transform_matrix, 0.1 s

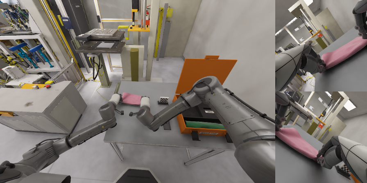R 607 -13 852, 47 -2 -88, 88 -6 47, 0, tips 18 44 132, 24 58 135, 6 56 135, -11 52 132. L 622 179 853, 47 -3 -88, -88 6 -47, 0, tips 17 -42 136, 25 -55 136, 6 -53 136, -11 -51 132. Base. Camera 137 6 1450, 71 4 -70, 6 -100 0
right matrix: 0.067 0.878 0.474 0.607 0.998 -0.063 -0.024 -0.013 0.009 0.474 -0.880 0.852; gripper: 0.000; thumb: 0.018 0.044 0.132; index: 0.024 0.058 0.135; middle: 0.006 0.056 0.135; ring: -0.011 0.052 0.132
left matrix: -0.068 -0.880 0.471 0.622 -0.998 0.060 -0.032 0.179 0.000 -0.472 -0.882 0.853; gripper: 0.000; thumb: 0.017 -0.042 0.136; index: 0.025 -0.055 0.136; middle: 0.006 -0.053 0.136; ring: -0.011 -0.051 0.132
base: 0.000 0.000 0.000

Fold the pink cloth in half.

right matrix: 0.067 0.863 0.500 0.592 0.998 -0.061 -0.029 -0.011 0.006 0.501 -0.866 0.844; thumb: 0.018 0.051 0.129; index: 0.023 0.051 0.132; middle: 0.006 0.055 0.133; ring: -0.011 0.055 0.132
left matrix: -0.068 -0.868 0.493 0.607 -0.998 0.058 -0.036 0.180 0.003 -0.494 -0.869 0.845; thumb: 0.019 -0.061 0.129; index: 0.023 -0.046 0.132; middle: 0.006 -0.050 0.133; ring: -0.011 -0.054 0.132
